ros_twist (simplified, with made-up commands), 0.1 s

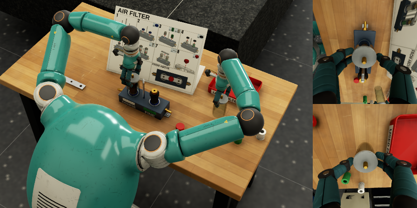R 514 -291 934, 0 0 -100, 100 0 0, 49, tips 0 -33 145, 12 32 146, -12 33 146. L 398 60 979, 0 -1 -100, 100 0 0, 51, tips 0 34 146, 12 -34 147, -12 -34 147. Base. Camera -653 -660 2337, 55 32 -77, 50 -86 0

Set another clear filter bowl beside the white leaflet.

right_twist: {linear: {x: 0.000, y: 0.000, z: 0.000}, angular: {x: 0.00, y: 0.00, z: 0.00}}
right_gripper: {position: 0.053}
right_thumb: {thumb_x: 0.000, thumb_y: -0.011, thumb_z: -0.001}
right_index: {index_x: 0.000, index_y: 0.015, index_z: 0.000}
right_middle: {middle_x: 0.000, middle_y: 0.015, middle_z: 0.000}
left_twist: {linear: {x: 0.000, y: 0.000, z: 0.000}, angular: {x: 0.00, y: 0.00, z: 0.00}}
left_gripper: {position: 0.034}
left_thumb: {thumb_x: 0.000, thumb_y: -0.103, thumb_z: -0.038}
left_index: {index_x: 0.000, index_y: 0.086, index_z: -0.019}
left_middle: {middle_x: 0.000, middle_y: 0.086, middle_z: -0.019}
cmd_vel: {linear: {x: 0.000, y: 0.000}, angular: {z: 0.00}}
